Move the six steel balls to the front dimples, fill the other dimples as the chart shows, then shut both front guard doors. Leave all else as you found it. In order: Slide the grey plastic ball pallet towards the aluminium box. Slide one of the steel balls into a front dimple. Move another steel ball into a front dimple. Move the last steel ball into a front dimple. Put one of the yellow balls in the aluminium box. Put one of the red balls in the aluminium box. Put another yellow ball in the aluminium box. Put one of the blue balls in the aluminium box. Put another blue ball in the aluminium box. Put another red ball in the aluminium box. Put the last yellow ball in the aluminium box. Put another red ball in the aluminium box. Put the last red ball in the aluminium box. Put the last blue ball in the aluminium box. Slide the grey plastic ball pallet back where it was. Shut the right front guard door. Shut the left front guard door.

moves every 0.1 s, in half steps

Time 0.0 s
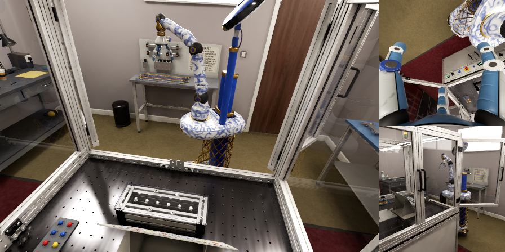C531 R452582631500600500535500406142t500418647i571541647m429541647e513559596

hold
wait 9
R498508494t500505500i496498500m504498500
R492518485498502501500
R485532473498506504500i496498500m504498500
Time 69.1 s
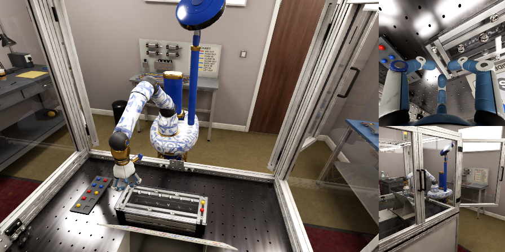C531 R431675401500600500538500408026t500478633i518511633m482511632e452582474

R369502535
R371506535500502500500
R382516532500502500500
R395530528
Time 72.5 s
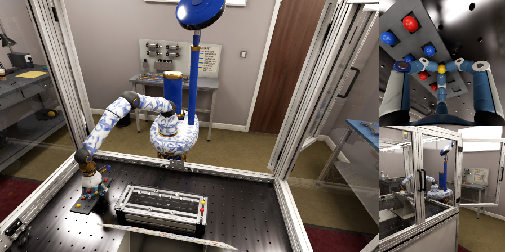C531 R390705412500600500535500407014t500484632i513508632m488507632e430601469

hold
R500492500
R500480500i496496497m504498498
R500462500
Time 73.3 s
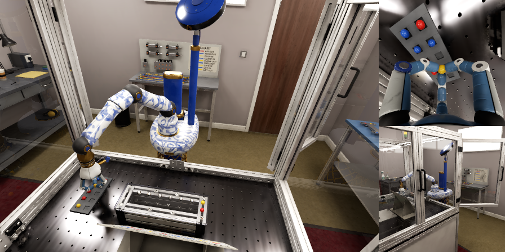C531 R393688412500600500539500408013t500485632i513508632m488507632e434592474

R572426479500490500500t500505497i494495496m505497496
R598448473500490500500
R616468468502490499500
R624482466502490499500
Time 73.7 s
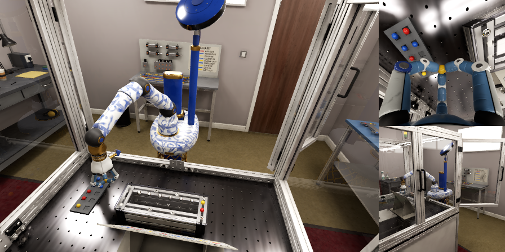C531 R412676406500600500546500411012t500485632i513507632m489507631e444584475

R627492463502488499500
R629498465500488500500
R629500465500488500500
R627498466500490500500
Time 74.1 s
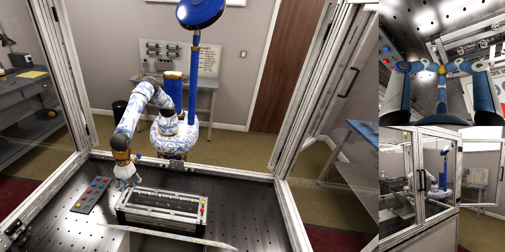C531 R439675399499600500553500415012t500485632i513507632m489507631e456583472

R629500465500490500500
R627500466502488499500
R627500466500488497500
R626500465499488498500
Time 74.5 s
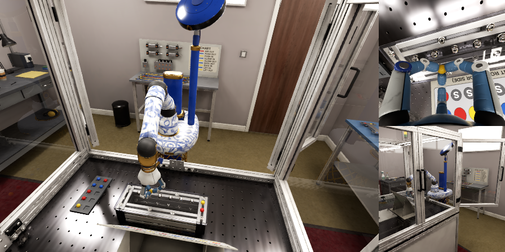C531 R466675391500600501560501420012t500485632i513507632m489507631e467586468

R627500466499488498500
R620500467499490498500
R610500471499492498500
R597502474500492500500
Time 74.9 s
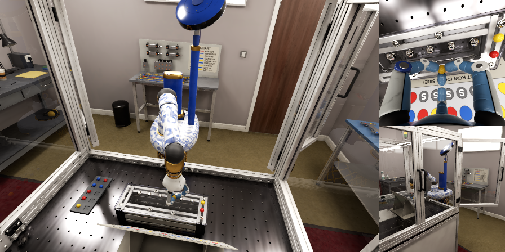C531 R492675384500600501566500425012t500485632i513507632m489507631e478594462

R585508476500492500500
R565522480497492500500
R546534486497494500500
R526538493499496498500
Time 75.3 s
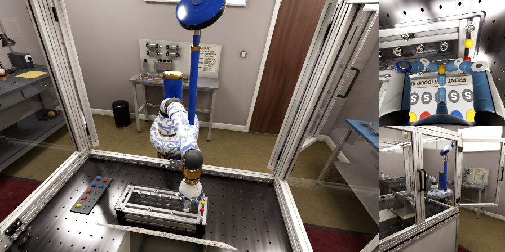C531 R506679380499600500570501428012t500485632i513507632m489507631e486603457

R513536497
R503526500
R500516500
R500506500
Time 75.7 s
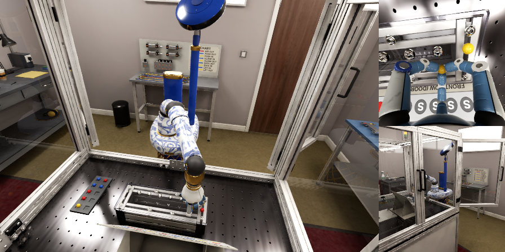C531 R508685380500600500570500429012t500485632i513507632m489507631e487606456

R500502500
hold
hold
Rt500503498i497497498m502498499
Rt500500501i499500500m501500500
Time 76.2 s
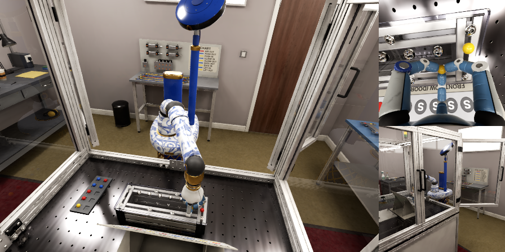C531 R508685380500600500570500429012t500485632i513507632m488507631e487606456

Rt500499500i501500500m499501500
Rt500498500i502501500m499501500
Rt500498499i502501500m498501499
Rt500497500i503502500m498502500
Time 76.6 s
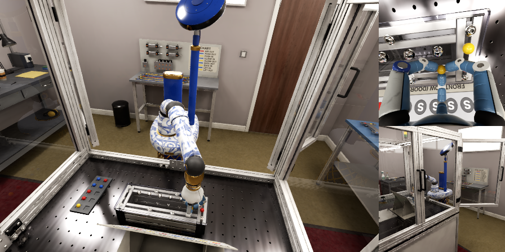C531 R508686380500600500570500429017t500483632i514508632m487508631e487606456

Rt500495500i504502500m495503500
Rt500497500m496503501
Rt500498500
Ri501501500m498501501
